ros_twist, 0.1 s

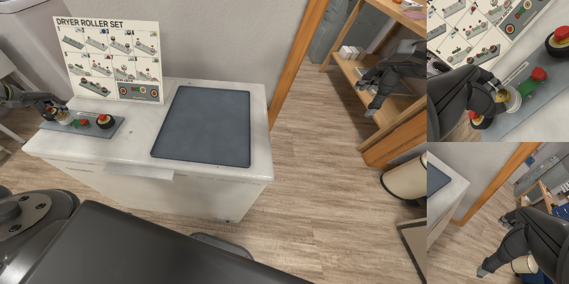R 498 -210 1093, 0 0 -100, 100 0 0, 81, tips 13 -10 103, 18 89 104, 3 89 105, -11 90 102, -24 88 86. L 356 686 915, 0 0 -100, -100 -7 0, 18, tips 12 -25 104, 20 -59 106, 3 -51 104, -9 -36 47, -18 -35 43. Base. Camera 122 26 1320, 56 18 -81, 30 -95 0

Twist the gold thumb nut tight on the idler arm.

right_twist: {linear: {x: 0.000, y: 0.000, z: 0.000}, angular: {x: 0.00, y: 0.00, z: 0.00}}
right_gripper: {position: 0.081}
right_thumb: {thumb_x: 0.000, thumb_y: 0.000, thumb_z: 0.000}
right_index: {index_x: 0.000, index_y: 0.000, index_z: 0.000}
right_middle: {middle_x: 0.000, middle_y: 0.000, middle_z: 0.000}
right_ring: {ring_x: 0.000, ring_y: 0.000, ring_z: 0.000}
right_little: {little_x: 0.000, little_y: 0.000, little_z: 0.000}
left_twist: {linear: {x: -0.004, y: -0.006, z: 0.001}, angular: {x: -0.02, y: 0.00, z: 0.13}}
left_gripper: {position: 0.035}
left_thumb: {thumb_x: 0.002, thumb_y: 0.084, thumb_z: 0.011}
left_index: {index_x: 0.000, index_y: -0.060, index_z: 0.000}
left_middle: {middle_x: -0.001, middle_y: -0.096, middle_z: 0.011}
left_ring: {ring_x: 0.001, ring_y: 0.021, ring_z: 0.024}
left_little: {little_x: -0.003, little_y: 0.021, little_z: 0.018}
cmd_vel: {linear: {x: 0.000, y: 0.000}, angular: {z: 0.00}}
